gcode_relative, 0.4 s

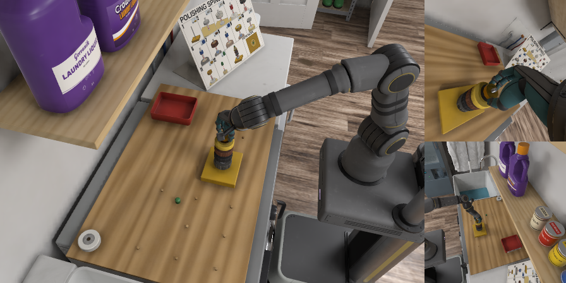R 491 92 179, 0 0 -100, 58 -81 0, 22, tips 6 23 103, 22 57 105, 5 57 105. Base. Camera 400 723 902, 13 -63 -76, -97 -23 3

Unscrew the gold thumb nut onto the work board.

G91 G1 X1.1 Y1.0 Z1.1 A-0.1 B0.1 C35.5 S10.4
M100 (thumb) -2.4 -8.1 2.1
M100 (index) 1.2 4.0 1.2
M100 (middle) 0.1 4.4 1.0
